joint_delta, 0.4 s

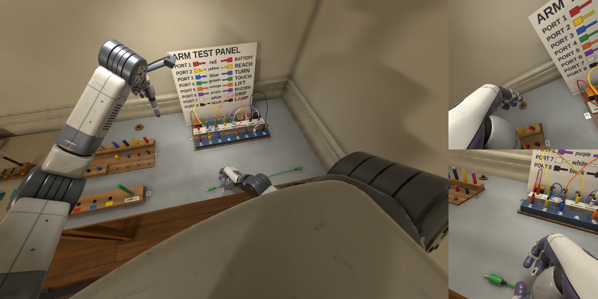R joints -31 12 -8 120 15 -41 32, 350 -137 51, 11 50 -86, 97 -23 -1, 11, tips 17 28 106, 17 66 108, 7 43 74, -10 40 66, -21 39 59. L joints 64 7 -53 88 25 -99 53, 625 -13 356, 0 0 -100, -100 0 0, 96, tips 15 12 123, 21 -106 124, 4 -106 125, -13 -107 122, -28 -104 102. Torso joints 843. Base. Camera 112 -33 741, 48 -25 -84, -46 -89 0

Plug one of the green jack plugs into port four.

R509479478480450510530499t500500500i500500500m500500500r500500500l500500500 L500500500500500500500500 B500500500
